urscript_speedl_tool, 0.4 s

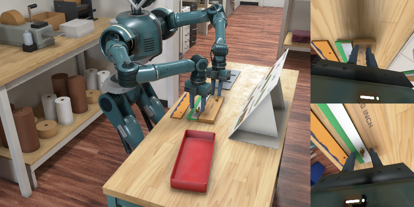R 168 713 1328, 0 100 0, 81 0 -59, 42. L 275 721 1483, -8 98 -19, 81 -5 -59, 23. Base. Camera 760, -1 46 89, 100 3 0

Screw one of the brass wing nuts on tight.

speedl(in_tool([0.000, -0.001, -0.001, 0.00, 0.00, 0.00]), a=5) # right
rq_move(255) # right
speedl(in_tool([0.000, 0.000, 0.000, 0.00, 0.00, 0.00]), a=5) # left
rq_move(201) # left
set_base([0.000, 0.000, 0.000])
